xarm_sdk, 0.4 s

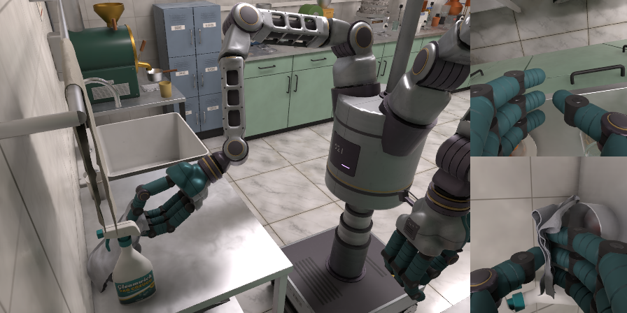R 977 64 1034, 90 0 -43, -43 -1 -90, 2, tips 0 -17 231, 37 10 234, 0 14 234, -37 10 233. L 397 542 1005, 0 0 -100, -99 17 0, 10, tips 0 21 232, 37 -17 235, 0 -17 234, -37 -18 234. Camera 1034 856 1695, -36 -78 -52, -91 42 0
right.set_servo_cartesian([977.0, 64.0, 1033.8, -115.2, -0.4, -89.6])
right.set_gripper_position(9)
right.move_thumb(0.0, -16.8, 230.5)
right.move_index(36.8, 9.7, 233.7)
right.move_middle(0.0, 13.6, 234.1)
right.move_ring(-36.8, 9.9, 233.3)
left.set_servo_cartesian([396.6, 542.0, 1004.7, 179.8, 0.1, -99.9])
left.set_gripper_position(41)
left.move_thumb(0.0, 20.7, 231.6)
left.move_index(36.8, -17.3, 234.6)
left.move_middle(0.0, -17.4, 234.3)
left.move_ring(-36.8, -17.7, 234.3)

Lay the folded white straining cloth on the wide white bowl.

right.set_servo_cartesian([966.7, 63.2, 1020.2, -114.8, -0.3, -89.6])
right.set_gripper_position(0)
right.move_thumb(0.0, -14.0, 229.6)
right.move_index(36.9, 10.1, 233.6)
right.move_middle(0.0, 10.9, 233.0)
right.move_ring(-36.9, 9.7, 233.3)
left.set_gripper_position(44)
left.move_thumb(0.0, 20.0, 231.8)
left.move_index(36.9, -18.0, 235.4)
left.move_middle(0.0, -17.5, 234.2)
left.move_ring(-36.9, -17.8, 234.2)
